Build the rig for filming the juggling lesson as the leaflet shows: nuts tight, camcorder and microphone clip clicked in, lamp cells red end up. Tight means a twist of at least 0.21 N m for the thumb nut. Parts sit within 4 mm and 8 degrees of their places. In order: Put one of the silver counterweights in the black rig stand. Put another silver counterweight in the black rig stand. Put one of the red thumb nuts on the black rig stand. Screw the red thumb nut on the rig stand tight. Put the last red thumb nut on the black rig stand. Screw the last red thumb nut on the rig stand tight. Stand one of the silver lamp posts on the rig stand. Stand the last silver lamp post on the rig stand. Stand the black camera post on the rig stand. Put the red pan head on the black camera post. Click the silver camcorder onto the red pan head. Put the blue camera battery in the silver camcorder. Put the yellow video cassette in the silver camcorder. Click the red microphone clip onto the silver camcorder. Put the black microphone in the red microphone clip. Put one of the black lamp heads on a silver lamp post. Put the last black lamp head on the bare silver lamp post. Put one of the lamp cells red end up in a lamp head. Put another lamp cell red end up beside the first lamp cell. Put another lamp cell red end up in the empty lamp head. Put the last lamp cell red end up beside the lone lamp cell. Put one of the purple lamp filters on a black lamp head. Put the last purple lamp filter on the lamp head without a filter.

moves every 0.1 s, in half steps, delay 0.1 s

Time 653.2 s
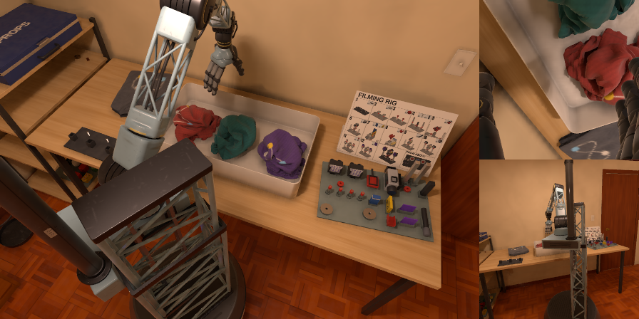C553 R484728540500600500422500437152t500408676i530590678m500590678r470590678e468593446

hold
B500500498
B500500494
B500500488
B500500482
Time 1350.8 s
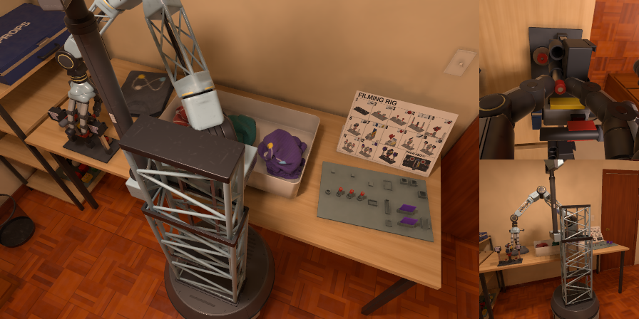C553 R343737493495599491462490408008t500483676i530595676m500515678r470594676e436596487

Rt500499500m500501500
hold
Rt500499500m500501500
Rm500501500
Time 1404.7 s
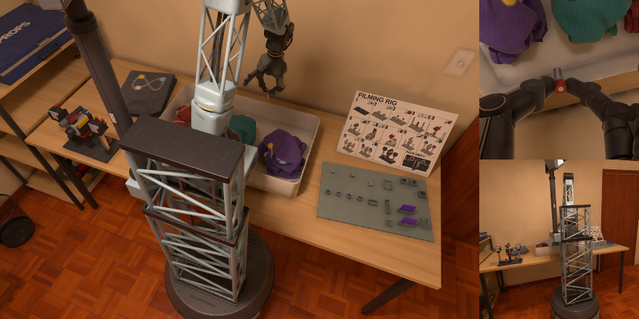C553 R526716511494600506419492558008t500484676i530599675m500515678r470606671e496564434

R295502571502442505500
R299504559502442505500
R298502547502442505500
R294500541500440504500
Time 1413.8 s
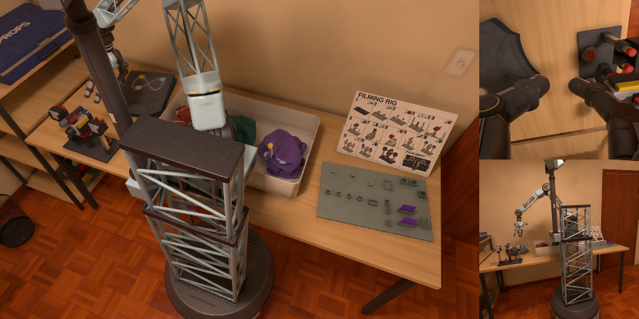C553 R370722523492600494442491419022t500476676i530624657m500522678r470623659e455587484

R695496529497548496500e584450436
R689498526497546496500
R688498524499546497500
R691498518498546499500
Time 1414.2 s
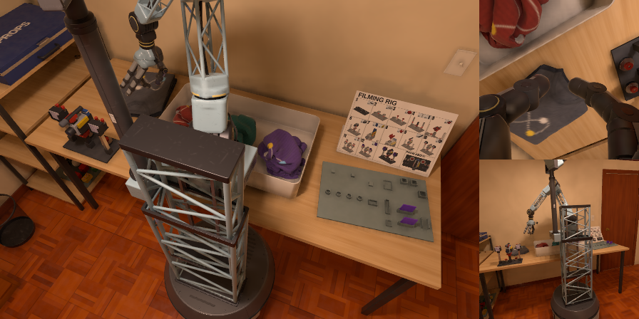C553 R409721528491600496419490443022t500476676i530624657m500522678r470623659e474576471

R690498511498546499500
R690496502499546497500
R688496488499546497500
R687496474499546497500
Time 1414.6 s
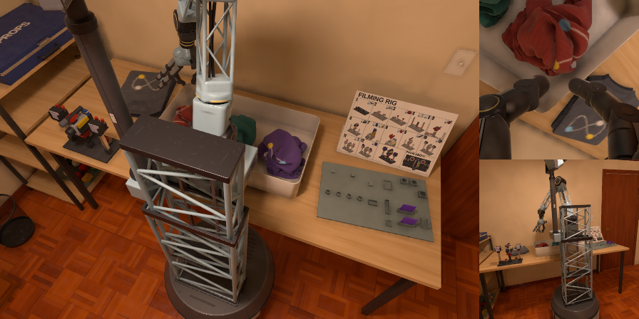C553 R448721529490599499404490472022t500476676i530624657m500522678r470623659e487570458

R687498461499546497500
R683498450499546497500
R685498442499546497500
R690498436499548497500
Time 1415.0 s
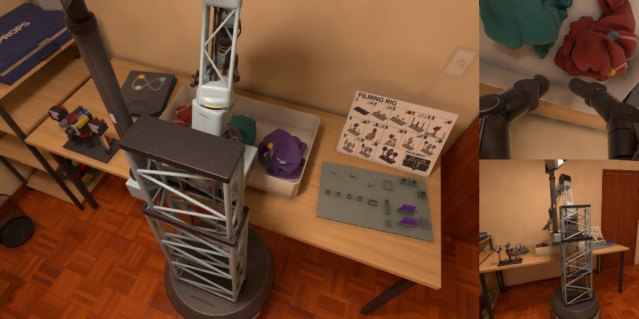C553 R486720521490599502401490505022t500476676i530624657m500522678r470623659e493566444

R698500429499550497500
R703502424499552497500
R703506418496554498500
R710510410496556498500
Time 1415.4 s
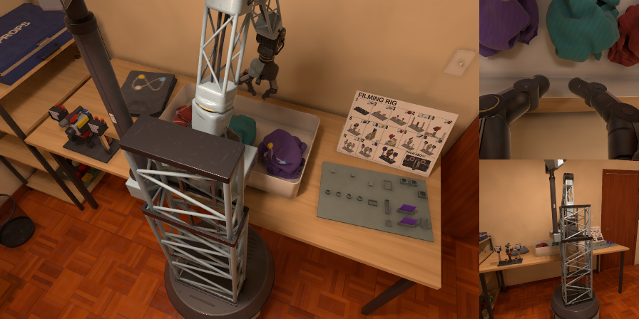C553 R526720506491599505409489540022t500476676i530624657m500522678r470623659e498564434

R715512403497556496500
R711504393499556497500
R704496385499556497500
R704490376497556496500
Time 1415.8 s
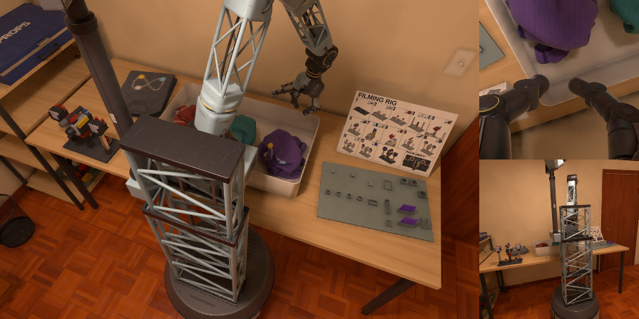C553 R569722485492599508432489572022t500476676i530624657m500522678r470623659e511567431

R706492370497556496500
R703500367496556498500
R697508366496558498500
R685508363497558496500
